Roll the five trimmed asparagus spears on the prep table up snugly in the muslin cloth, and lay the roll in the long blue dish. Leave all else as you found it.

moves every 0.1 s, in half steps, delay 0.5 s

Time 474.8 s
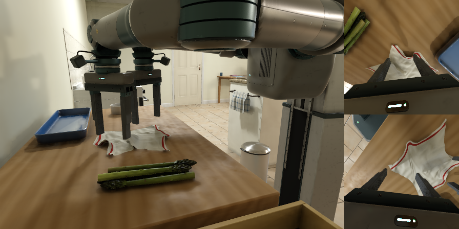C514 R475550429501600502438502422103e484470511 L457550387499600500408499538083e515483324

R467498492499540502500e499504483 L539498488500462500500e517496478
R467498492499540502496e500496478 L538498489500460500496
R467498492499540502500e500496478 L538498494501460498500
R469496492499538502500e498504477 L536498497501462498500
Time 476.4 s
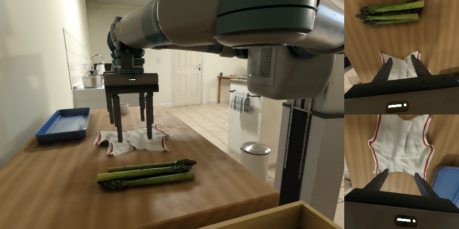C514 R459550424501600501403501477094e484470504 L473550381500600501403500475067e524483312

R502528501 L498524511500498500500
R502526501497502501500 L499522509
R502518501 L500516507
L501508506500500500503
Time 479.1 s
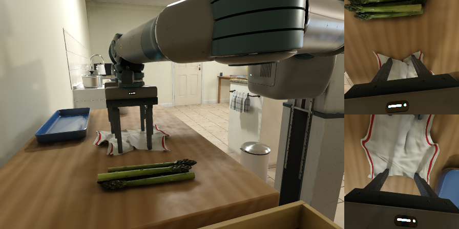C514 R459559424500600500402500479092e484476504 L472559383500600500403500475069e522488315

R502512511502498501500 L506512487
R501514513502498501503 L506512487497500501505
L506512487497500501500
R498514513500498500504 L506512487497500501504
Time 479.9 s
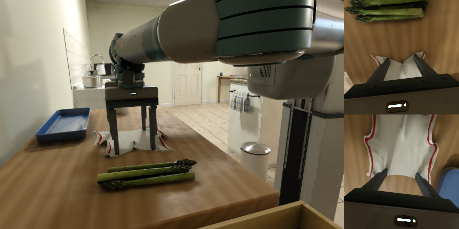C514 R459559425500600500403500477101e484476505 L473559381500600500404500474086e524488313

R500516514502498501500 L504514486
R500514514502498501503 L506514487497500501504
R497514515 L506512487
R497516515502498501504 L507512486497500501505
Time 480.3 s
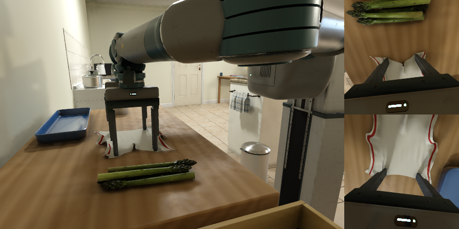C514 R459559426500600499403500476106e484476506 L473559379500600500404500474094e525488312

R498516513 L507514486
R500514514502496501504 L507514486497498501504
R499514516 L506514484
R499516516502498501504 L506512484497498501504
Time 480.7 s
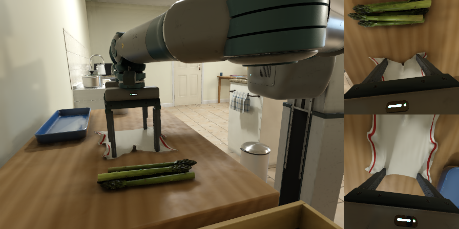C514 R459559427500600499403500475111e484476507 L474559378500600500404500473102e526488311

R499516516502498501500 L506514484
R500514514502498501503 L506514487497500501505
R499514516 L506514487
R499516516502498501504 L507514486497500501505
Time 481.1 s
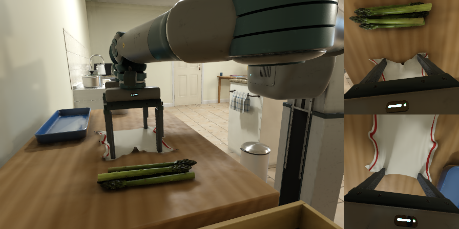C514 R458559428500600499403500474117e484476508 L474559376500600500404500473111e527488310

R499516516 L507514483
R501514517502498501503 L507512483497498501504
R499516516502496501500 L507514483
R499516516
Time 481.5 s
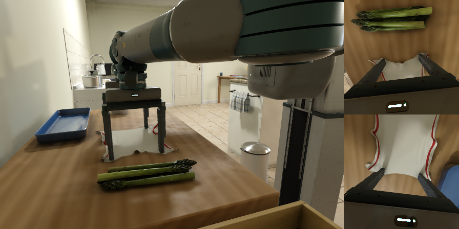C514 R458559429500600499404500473122e484476509 L475559374500600500404500472119e528488309

L505514489
R499514512
hold
R501516510
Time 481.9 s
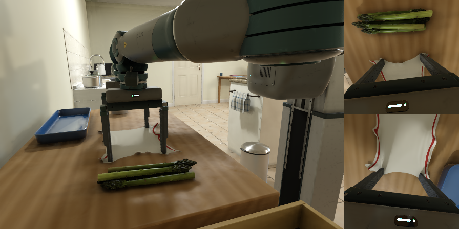C514 R458559430500600499404500472127e484476510 L476559373500600500404500472127e530488307

hold
hold
hold
hold
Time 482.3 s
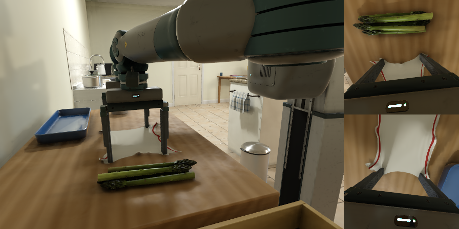C514 R458559431500600499404500471127e484476511 L476559372500600501404500471127e530488307

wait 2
R501518510 L503520492
R499520512
R498518513 L504518491
R497516515 L505516489
R499516516 L506514487
R498516518 L504514486
R498516518504500501500 L504514486
R498516518
R498516518 L505514489
R498516518 L506514487
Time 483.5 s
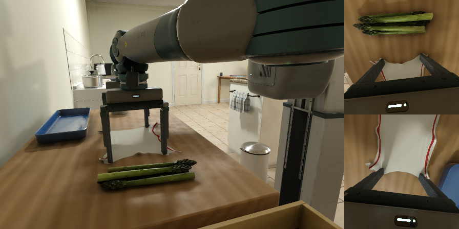C514 R458559431500600499404500471127e484476511 L476559372500600501404500471127e531488307

R497516519 L506514487
R497516519 L506514487
R497514519 L506514487
R497516519
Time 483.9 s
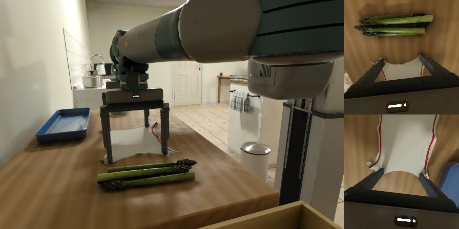C514 R458559432500600499404500471127e484476512 L476559371500600501404500471127e531488306

hold
hold
R500516514
hold
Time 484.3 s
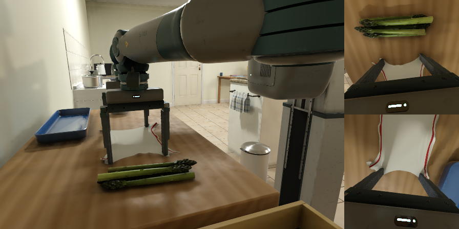C514 R457559433500600499404500471127e484476513 L476559370500600501404500471127e532488305

hold
hold
hold
hold
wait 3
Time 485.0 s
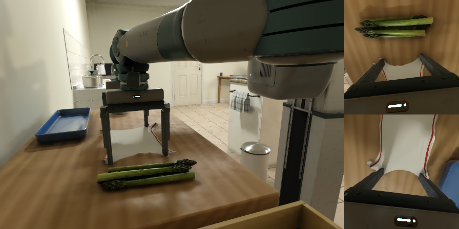C514 R457559434500600499404500471127e484476513 L477559370500600501404500471127e532488305

R501510510 L503508492
R502502508 L503502495
R502494508 L502494497
R503484509503498502500 L504482498
R504470508 L503470499
R504458505 L504458501497500501500
R502452504 L504450501
R502452504 L504450501
R501464503 L502464501
R501480503
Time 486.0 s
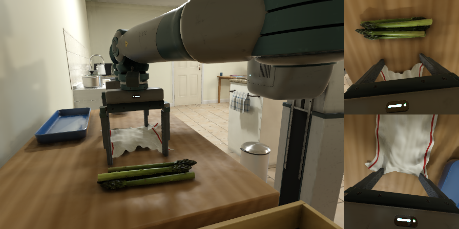C514 R457559434500600500404500471128e484475514 L477559369500600500404500471128e532488305

hold
hold
hold
R506496509500492500495 L504490498500510500497
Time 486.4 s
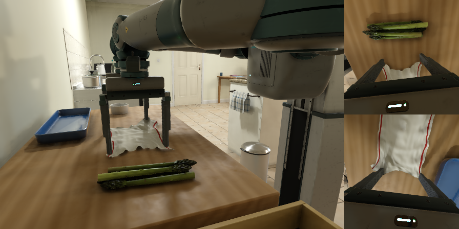C514 R457551435499600501404499471128e484471514 L477551369500600499404499471128e532484305

R511492517500482500491 L504482493500520500491
R516486527500470500492 L506474487500532500500
R519482532500462500491 L507470483500540500493
R520482535499458497491 L509468479500546500500
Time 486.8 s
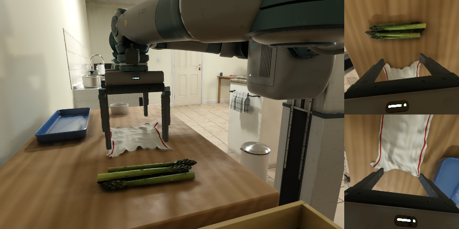C514 R457549435499600501404500471128e484469514 L477549369500600499404500471128e532483305

R521484533499456497491 L511470481500548500494
R522488532499456497492 L511476481501548498500
R524492528498454499491 L511482481501546498495
R526494527500454500492 L511488481500546500500e515494488
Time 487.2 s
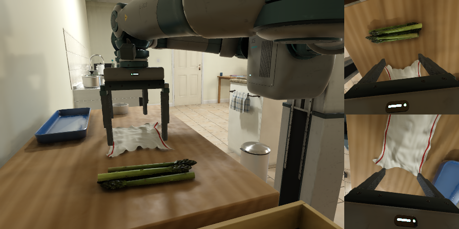C514 R458547437499600501408500460110e485469517 L477546367500600499401500483111e533482304

R524496526500456500491 L511492481500546500495e515496488
R525496524500456500491 L511496481500548500500e514494490
R523496523500456500491 L509498479500548500495e514498490
R524498521500456500492 L509498479500548500500e514500490
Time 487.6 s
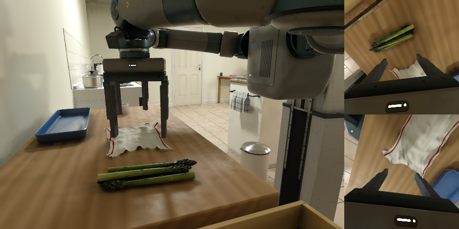C514 R462545443500600500422500438092e486468523 L479542363500600499401500511100e536481302

R526498522501456498491 L509498479500548500495
R526500522501456498500 L509500479500548500500
R526500522501454498492e506498521 L512500479500546500495
R524500521500454500500 L512498479500546500500
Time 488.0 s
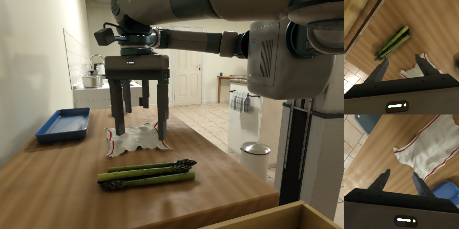C514 R466545447500600500441500419074e487468528 L480541360500600500407500538090e539480299

R526498519500456500491 L512498479500546500495
R527498518500456500500 L509498479500548500500
R527496518500456500492 L510498478500548500494
R527498518500456500500 L510498478500548500500
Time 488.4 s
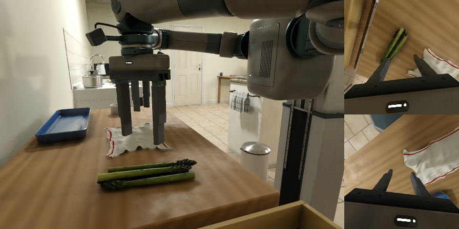C514 R469544450500600500464500407057e488469532 L482541356500600500422500562080e542480297

R527498518498456499493 L512498479499546502496
R526498515501458498500 L511498481499544502500
R524498514501462498497 L511498483500540500500
R519498511500468500500 L509498487500534500500
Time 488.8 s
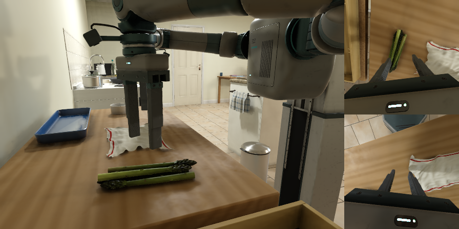C514 R473544453500600500490500401040e489468536 L483541352500600500442500582069e545480295

R516498508500476500500 L507498493500526500500
R511498505 L505498496
L503498499500506500503
hold
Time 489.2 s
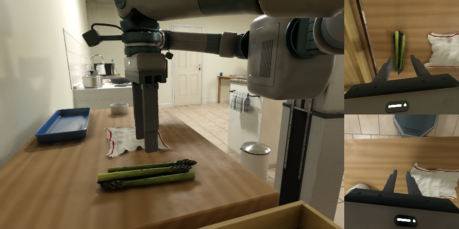C514 R477544456500600500515500401030e490469539 L485541348500600500466500594066e549481293

L502498501500500500496
hold
hold
hold
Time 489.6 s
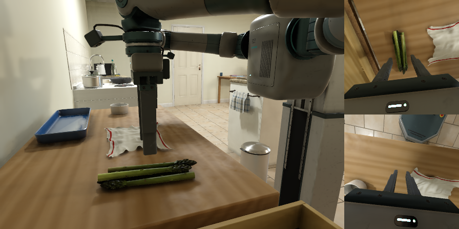C514 R480544457500600500528500404030e490469540 L486541346500600500480500598066e551481292

hold
L502516501
L500534500500500500503
L501546498
L499546497498500499496e496516502
L500540500e497508501
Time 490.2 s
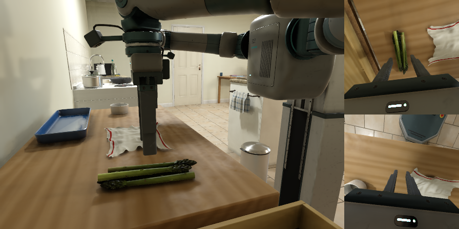C514 R480544457500600501528501404030e490469540 L486541346500600500480500598064e551481292

L499534502e496510502
L499530502
L502528501
R503500502 L503526499
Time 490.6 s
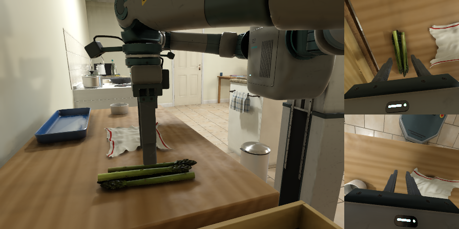C514 R480544457500600501528501404030e490469540 L485547346500600500480500598067e551483292

L502520501
L502516501
L502510504
hold
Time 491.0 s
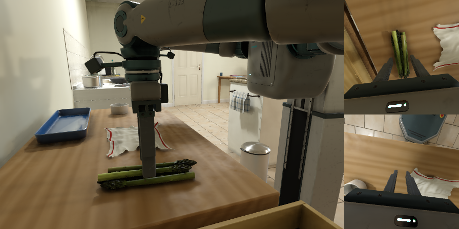C514 R480544457500600501528500404030e490469540 L485553346501600500480500598063e551485292

L503500502
hold
L502498501
hold
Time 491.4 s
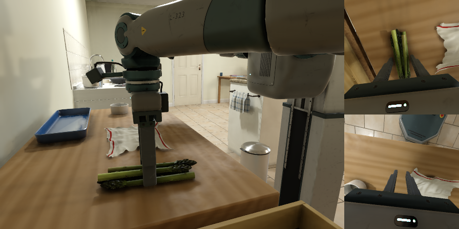C514 R480544457500600501528501404030e490469540 L485557345501600500480500598063e551487292

hold
L502498501499500502497
hold
L504498501500500500497
L503498499
L503500499500500500497
hold
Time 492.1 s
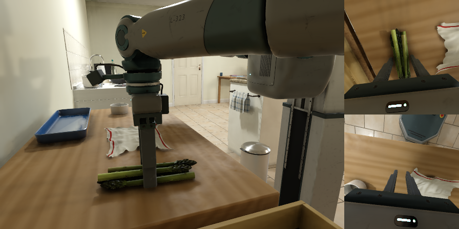C514 R480544457500600501528501404030e490469540 L485557346501600500480500598063e551487292

L502498501500500500497
hold
L502498501500500500497
hold
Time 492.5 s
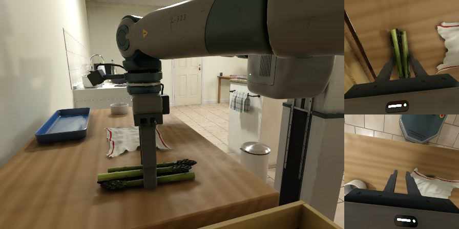C514 R480544457500600501528501404030e490469540 L485557345500600500480500598057e551487292

L502498504499500502497
hold
hold
hold
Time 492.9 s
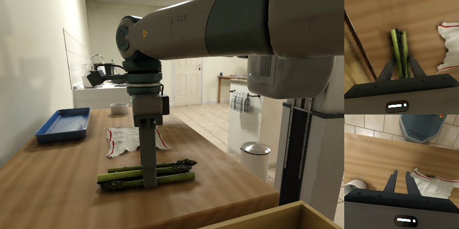C514 R480544457500600501528501404030e490469540 L485558345500600500480500598051e551487292

hold
hold
hold
hold
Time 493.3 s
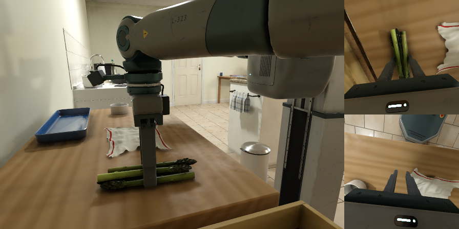C514 R480544457500600501528501404030e490469540 L485558345500600500480500598049e551487292

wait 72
L502492501
L502486501
L502480501
L502480501
L503480502
L503478502
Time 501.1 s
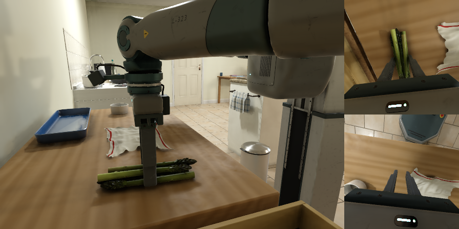C514 R480544457500600501528501404030e490469540 L485558345500600500480500598048e551487292

L502476508
L499474516
L496472528
L493472539
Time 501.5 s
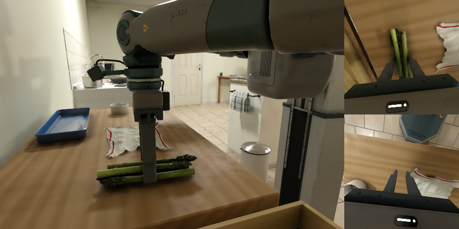C514 R480544457500600501528501404030e490469540 L485555345500600499480500598048e551487292

L491476547
L490482551
Re500502500 L488488554500498500500e457492529
L486492560
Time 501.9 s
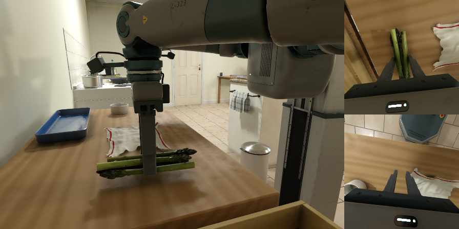C514 R480544457500600501528501404030e490469540 L485552346500600500480500598048e551485292

L484496567500496500500
L483498573500496500500
L482500582500496500500
L478498587500496500500
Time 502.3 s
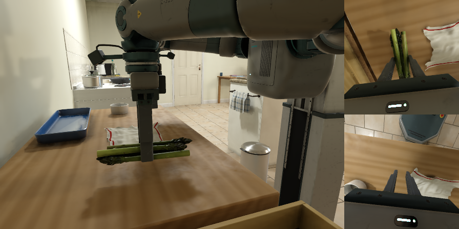C514 R480544457500600501528501404030e490469540 L483548354500600499480500598048e546484295

L478496591502496501500
L478496594502496501500
L478498594502496501500e436496568
L479498592500496500500
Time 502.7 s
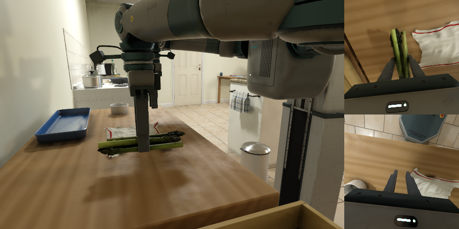C514 R480544457500600501528501404030e490469540 L480548365500600499478501597048e538484301

L481496586500496500500
L483494580500496500500
L484496571
L486498565502496501500
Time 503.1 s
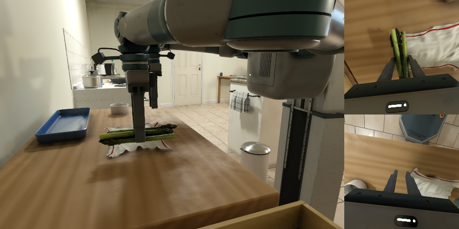C514 R480544457500600501528501404030e490469540 L476548380500600500475500597048e527484310

L488500557
L490502551
L490506544
L491510539
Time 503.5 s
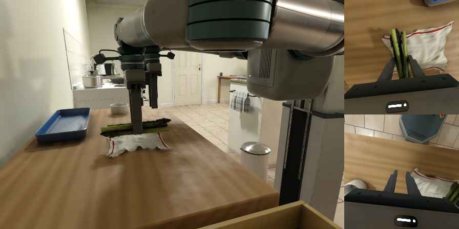C514 R480544457500600501528501404030e490469540 L472548394501600500473500596048e517484321

L493512536
L493514532
L496514524
L498514518
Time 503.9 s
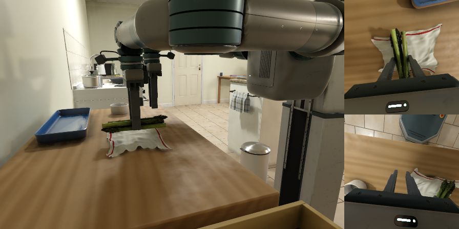C514 R480544457500600501528500404030e490469540 L469548404500600500471500596048e511484329

L499512509
L499512504
L502512501
L502512501
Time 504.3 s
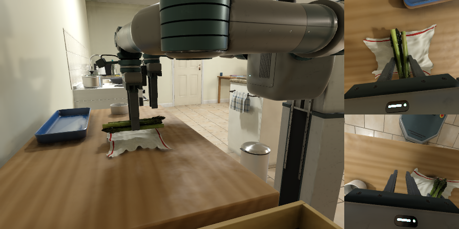C514 R480544457500600501528500404030e490469540 L468551410500600500471500596048e508486334

L502512501
L502512501
L503508499
hold
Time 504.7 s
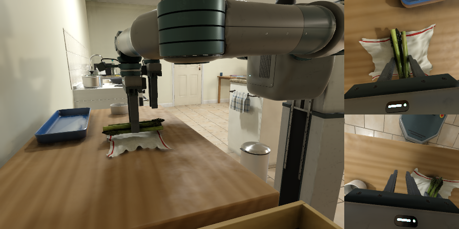C514 R480544457500600500528500404030e490469540 L467554411500600500472500596048e507487336

hold
hold
hold
hold
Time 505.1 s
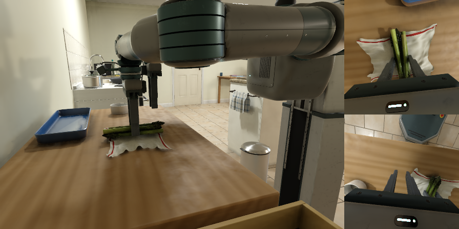C514 R480544457500600500528500404030e490469540 L467556411500600500472500596048e507489336

hold
hold
hold
hold
hold
L503498499
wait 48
L503500499
L503502499
L503504499
hold
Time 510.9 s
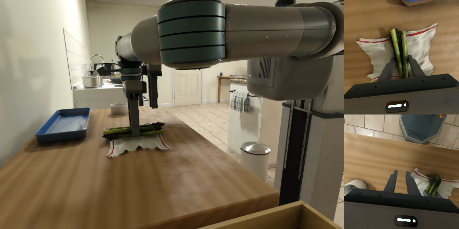C514 R480544457500600500528500404030e490469540 L467557411500600500472500596048e508489336

L502502501
hold
hold
hold
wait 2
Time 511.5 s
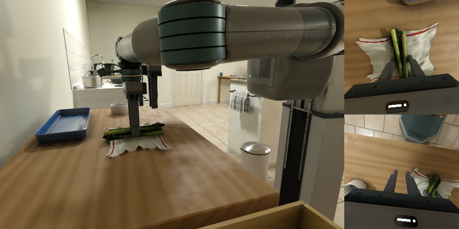C514 R480544457500600500528500404030e490469540 L467557411500600500472500596048e508490336

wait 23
L501500498
hold
L503502499
hold
L502502501
hold
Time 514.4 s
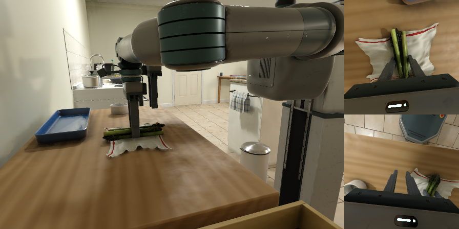C514 R480544457500600500528500404030e490469540 L467558411500600500472500596048e508490336

hold
hold
hold
hold
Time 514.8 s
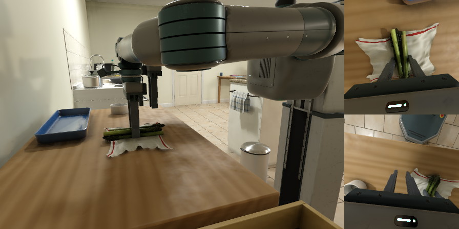C514 R480544457500600500528500404030e490469540 L467558411500600500471500596048e508490336

hold
hold
hold
hold
L503502499500500500500
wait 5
L503500499500500500505
hold
L502498501
L502496501
L503496499500500500506
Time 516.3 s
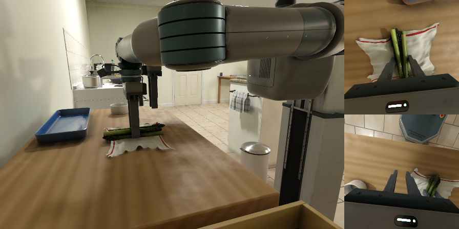C514 R480544457500600500528500404030e490469540 L467558411500600500471500596048e507490336

L503496499
L503496499500500500504
hold
L502494501
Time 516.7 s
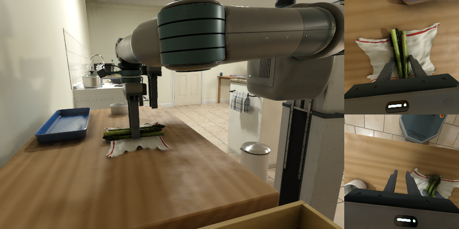C514 R480544457500600500528500404030e490469540 L467558411500600500471500596053e508490336

L502486501
L502472501
L500454500e497472505
L500440500e496462502
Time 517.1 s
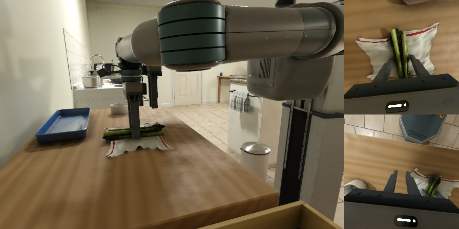C514 R480544457500600500528500404030e490469540 L467558411500600500471500596063e508490336

L502442501
L504454501
L504468501
hold
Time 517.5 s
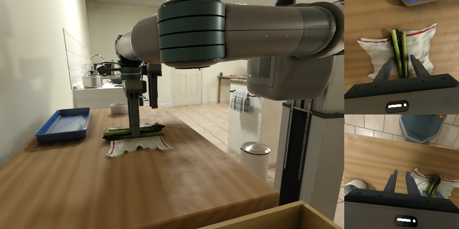C514 R480544457500600500528500404030e490469540 L467555411500600500471500596063e507489336

hold
hold
hold
R501500498 L472498520500500500493
